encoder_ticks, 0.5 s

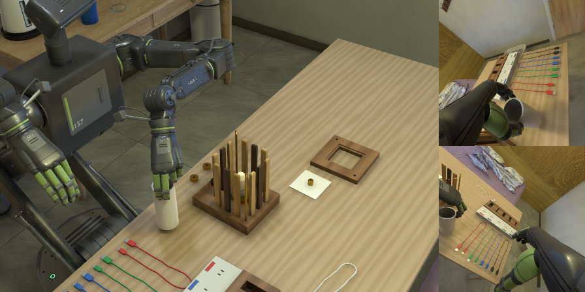R joints 7 115 30 117 -72 78 -142, 368 -327 306, 0 0 -100, 100 0 0, 96, tips 15 -12 123, 21 106 124, 4 106 125, -13 107 122, -28 104 102. L joints 100 16 -84 101 77 -68 43, 447 -87 151, 0 0 -100, -68 73 0, 50, tips 15 -14 124, 24 -79 125, 6 -80 125, -10 -43 55, -22 -42 51. Torso joints 258. Base. Camera 1195 -809 1128, -47 61 -64, 80 59 -3
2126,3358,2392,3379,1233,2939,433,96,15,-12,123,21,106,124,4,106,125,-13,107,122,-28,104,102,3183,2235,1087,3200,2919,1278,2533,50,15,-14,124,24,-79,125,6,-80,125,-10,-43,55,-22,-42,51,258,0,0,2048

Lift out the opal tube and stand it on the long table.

2126,3358,2392,3380,1233,2939,433,96,15,-12,123,21,106,124,4,106,125,-13,107,122,-28,104,102,3178,2235,1084,3201,2913,1281,2534,35,17,-32,121,23,-70,124,6,-71,123,-10,-44,55,-22,-42,51,258,0,0,2048
